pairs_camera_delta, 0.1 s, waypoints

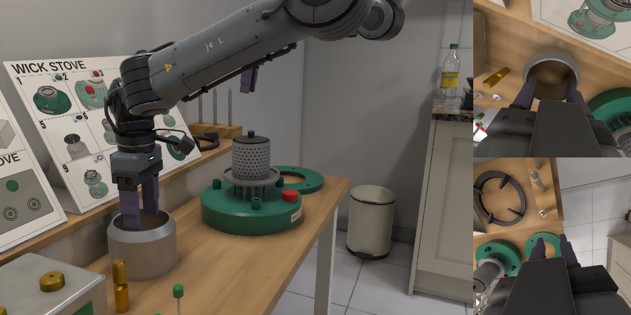R 34 -215 1266, -12 94 33, 44 -24 87, 32. L -171 103 738, 0 96 27, 27 -27 93, 60. Base. Camera 400, 0 -96 -27

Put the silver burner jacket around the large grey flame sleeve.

R: position x=+0 y=-1 z=+0 rotation rx=+0.1 ry=+0.0 rz=+0.1 | L: position x=+0 y=+3 z=+0 rotation rx=+0.2 ry=-0.1 rz=+0.1 grip=+34 | base forward=+0 left=+0 turn_left=+0.0
